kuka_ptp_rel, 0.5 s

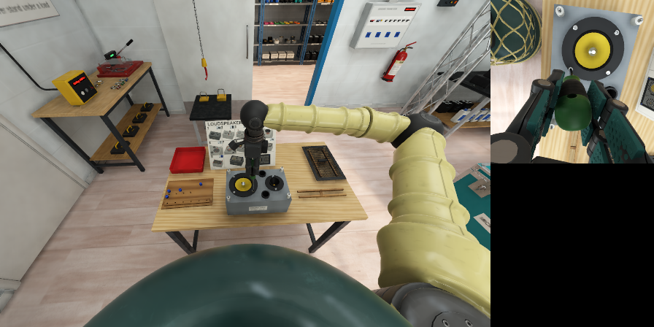R joints 89 42 96 128 -87 -95 8, 551 -74 317, 0 -1 -100, 98 -21 0, 30. Torso joints 785. Base. Head -5 48. Camera 128 -7 811, 67 -6 -74, -9 -100 0

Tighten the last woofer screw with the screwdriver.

PTP_REL {A1 0.68, A2 0.37, A3 -0.75, A4 -0.32, A5 0.48, A6 0.50, A7 53.87}
GRIP(0.0)
